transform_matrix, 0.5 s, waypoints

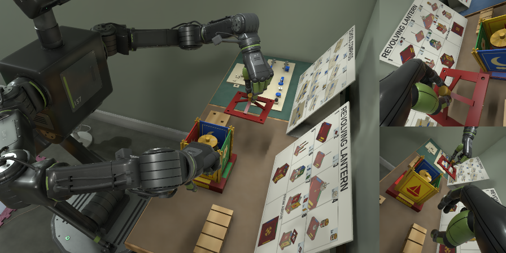R 577 -208 986, 12 20 -97, 4 98 21, 41, tips 15 19 124, 24 75 126, 7 75 125, -10 40 66, -22 39 60. L 609 170 969, 3 -4 -100, -66 75 -5, 3, tips 15 -34 124, 16 -60 126, 6 -45 63, -10 -43 56, -22 -42 51. Base. Camera 747 -643 1540, -30 70 -65, 92 38 -2
right matrix: -0.992 0.043 0.116 0.577 0.066 0.977 0.203 -0.208 -0.105 0.209 -0.972 0.986; gripper: 0.041; thumb: 0.015 0.019 0.124; index: 0.024 0.075 0.126; middle: 0.007 0.075 0.125; ring: -0.010 0.040 0.066; little: -0.022 0.039 0.060
left matrix: -0.754 -0.656 0.030 0.609 -0.656 0.753 -0.042 0.170 0.005 -0.051 -0.999 0.969; gripper: 0.003; thumb: 0.015 -0.034 0.124; index: 0.016 -0.060 0.126; middle: 0.006 -0.045 0.063; ring: -0.010 -0.043 0.056; little: -0.022 -0.042 0.051
base: 0.000 0.000 0.000

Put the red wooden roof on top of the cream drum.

right index: 0.024 0.075 0.125; middle: 0.007 0.074 0.125; little: -0.021 0.039 0.059
left matrix: -0.743 -0.668 0.030 0.595 -0.669 0.742 -0.041 0.145 0.005 -0.050 -0.999 0.999; gripper: 0.000; thumb: 0.016 -0.044 0.121; index: 0.017 -0.050 0.123; middle: 0.006 -0.044 0.063; little: -0.021 -0.041 0.051
